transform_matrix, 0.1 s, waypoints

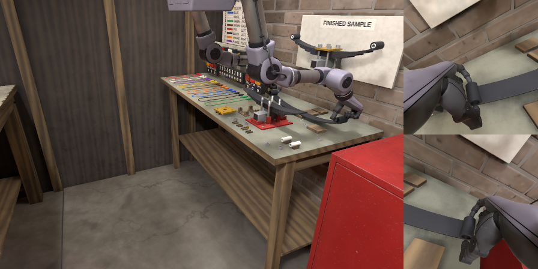R 555 -240 922, 0 17 -99, 99 -14 -2, 36, tips 15 11 114, 24 81 114, 5 43 75, -11 40 66, -27 38 59. L 558 239 920, 0 -17 -98, -99 -14 3, 36, tips 16 -12 113, 24 -81 114, 5 -43 74, -11 -40 66, -27 -38 60. Base. Camera -439 -984 1353, 37 83 -41, 91 -41 -1
right matrix: 0.146 0.989 0.002 0.555 0.975 -0.144 0.170 -0.240 0.168 -0.023 -0.985 0.922; gripper: 0.036; thumb: 0.015 0.011 0.114; index: 0.024 0.081 0.114; middle: 0.005 0.043 0.075; ring: -0.011 0.040 0.066; little: -0.027 0.038 0.059
left matrix: 0.142 -0.990 -0.002 0.558 -0.975 -0.139 -0.174 0.239 0.172 0.027 -0.985 0.920; gripper: 0.036; thumb: 0.016 -0.012 0.113; index: 0.024 -0.081 0.114; middle: 0.005 -0.043 0.074; ring: -0.011 -0.040 0.066; little: -0.027 -0.038 0.060
base: 0.000 0.000 0.000

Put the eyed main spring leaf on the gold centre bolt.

right matrix: 0.137 0.991 0.001 0.555 0.976 -0.135 0.170 -0.240 0.169 -0.023 -0.985 0.921; gripper: 0.029; thumb: 0.015 0.016 0.108; index: 0.024 0.076 0.110; middle: 0.005 0.044 0.073; ring: -0.012 0.041 0.065
left matrix: 0.142 -0.990 -0.002 0.557 -0.975 -0.140 -0.174 0.239 0.172 0.027 -0.985 0.921; gripper: 0.029; thumb: 0.015 -0.017 0.108; index: 0.024 -0.076 0.109; middle: 0.005 -0.044 0.073
